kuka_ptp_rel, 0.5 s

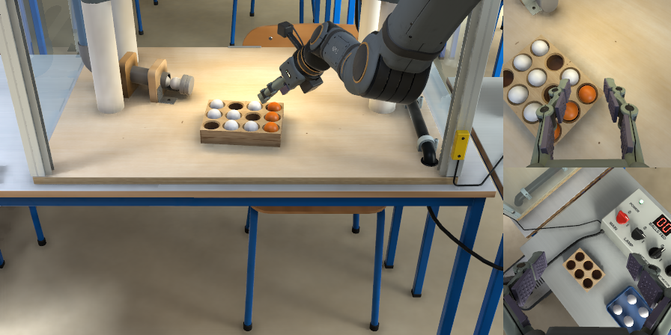R joints 6 28 103 54 -84 142, 521 -233 238, 32 46 -83, 75 -66 -7, 106. L joints 17 14 58 -18 -43 -130, 610 432 75, 52 43 -74, 64 -77 0, 48. Torso joints 870. Camera -640 479 769, 81 0 -58, 0 -100 0

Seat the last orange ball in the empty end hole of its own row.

R: PTP_REL {A1 0.23, A2 -0.22, A3 -0.29, A4 -0.18, A5 -0.13, A6 -0.14}
L: PTP_REL {A1 -12.11, A2 3.29, A3 27.04, A4 4.93, A5 -15.54, A6 -1.53}
L: GRIP(105.7)
